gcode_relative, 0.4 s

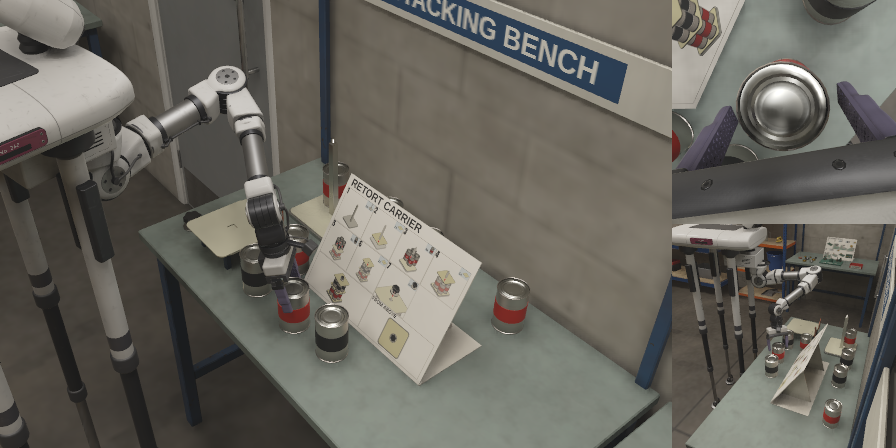R 443 -361 897, 12 -19 -97, -83 -55 0, 96. Base. Camera -450 -1278 2040, 60 53 -60, 66 -75 0

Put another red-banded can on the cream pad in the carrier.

G91 G1 X2.0 Y-2.3 Z-11.9
